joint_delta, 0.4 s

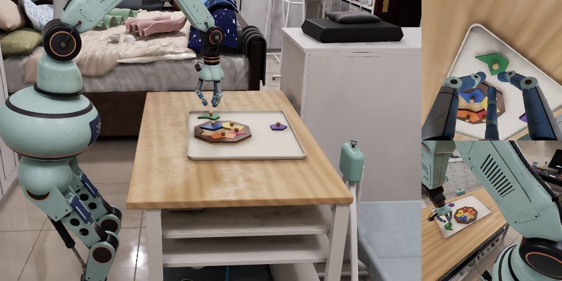R joints -17 37 100 -4 36 17, 472 150 73, 0 0 -100, 100 5 0, 26, tips 0 -21 147, 18 10 146, -18 11 147. Torso joints 275. Base. Camera 368 -1632 661, 5 92 -39, 100 -5 1

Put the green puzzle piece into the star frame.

R486521490498488497501t500500499i500500500m500500500 B500500500
